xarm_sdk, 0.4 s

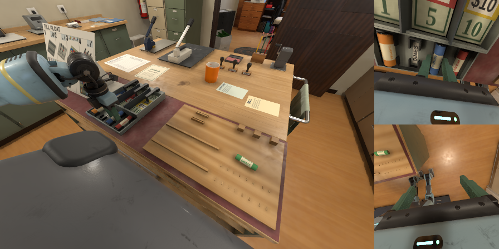R 322 -288 257, 0 0 -100, 0 -100 0, 110. L 350 506 25, 1 0 -100, 1 -100 0, 28. Base. Head 32 49. Camera 190 41 402, 56 35 -75, 52 -85 0
right.set_servo_cartesian([322.2, -288.1, 257.4, 180.0, 0.0, 0.0])
right.set_gripper_position(850)
left.set_servo_cartesian([350.4, 506.0, 24.5, 179.9, -0.3, 0.3])
left.set_gripper_position(217)
base.move(0.0, 0.0, 0.0)
head.move(31.6, 48.7)

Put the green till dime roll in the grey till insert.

right.set_servo_cartesian([322.1, -288.2, 257.5, 180.0, -0.1, 0.0])
left.set_servo_cartesian([352.4, 494.9, 63.8, 180.0, 0.3, 2.3])
head.move(31.5, 48.7)
